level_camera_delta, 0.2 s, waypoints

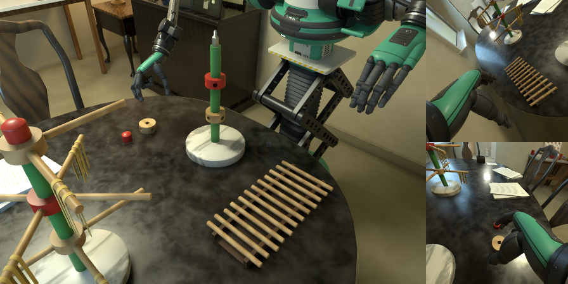R -193 493 886, 20 87 -46, -92 0 -40, 73, tips 15 2 124, 24 91 125, 6 90 125, -10 40 66, -21 39 59. L 327 313 562, 0 100 0, 77 0 63, 96, tips 15 12 123, 21 -106 124, 4 -106 125, -13 -107 122, -28 -104 102. Base. Camera 627, 0 61 79, 100 0 0

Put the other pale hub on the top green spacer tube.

R474542512500508501499t500500500i500499500m500500500r500500500l500500500 L500501500 B500500500
